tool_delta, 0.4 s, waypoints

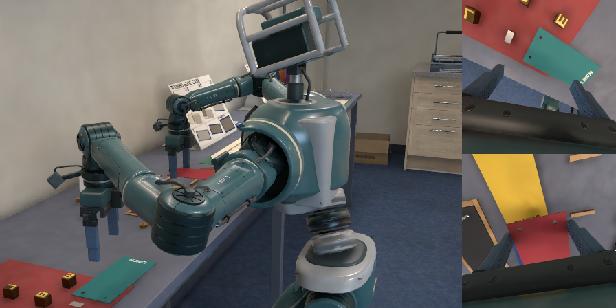R -160 485 1592, 1 100 1, 32 -1 95, 89. L -251 441 960, 0 100 0, 9 0 100, 110. Base. Camera 557, 0 26 97, 100 0 0

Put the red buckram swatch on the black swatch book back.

R509352512501500504488 L500500500 B500500500
